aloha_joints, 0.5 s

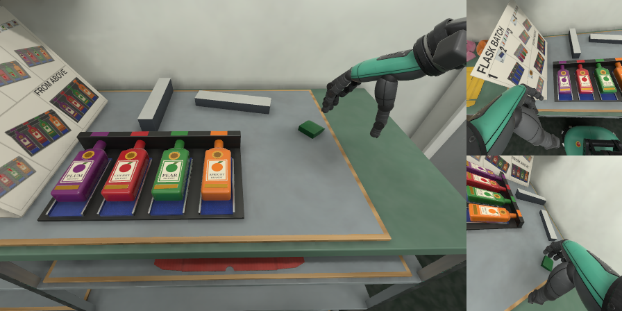R joints 97 74 -73 113 95 -65 0, 506 -236 148, 2 2 -100, 78 63 3, 86, tips 16 -4 125, 21 97 125, 4 97 126, -13 97 122, -27 95 107. L joints 89 121 -54 127 -63 83 -136, 307 386 213, -15 -47 -87, -88 -35 33, 59, tips 15 3 125, 15 -96 126, 6 -44 74, -10 -40 66, -21 -39 59. Torso joints 212. Base. Head -1 35. Camera 158 -2 393, 71 -2 -70, -2 -100 0
[1.559, 2.119, -0.934, 2.214, -1.105, 1.446, -2.380, 0.61, 0.015, 0.003, 0.125, 0.015, -0.096, 0.126, 0.006, -0.044, 0.074, -0.010, -0.040, 0.066, -0.021, -0.039, 0.059, 1.692, 1.295, -1.279, 1.966, 1.661, -1.133, -0.001, 0.89, 0.016, -0.004, 0.125, 0.021, 0.097, 0.125, 0.004, 0.097, 0.126, -0.013, 0.097, 0.122, -0.027, 0.095, 0.107, 0.212, 0.000, 0.000, 0.000, -0.020, 0.619]

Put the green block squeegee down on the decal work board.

[1.559, 2.119, -0.934, 2.214, -1.105, 1.446, -2.380, 0.61, 0.015, 0.003, 0.125, 0.015, -0.097, 0.126, 0.006, -0.044, 0.074, -0.010, -0.040, 0.066, -0.021, -0.039, 0.059, 1.729, 1.493, -1.187, 2.180, 1.774, -1.209, 0.043, 0.90, 0.015, -0.005, 0.124, 0.021, 0.097, 0.125, 0.004, 0.097, 0.126, -0.013, 0.097, 0.122, -0.028, 0.097, 0.106, 0.212, 0.000, 0.000, 0.000, -0.019, 0.618]
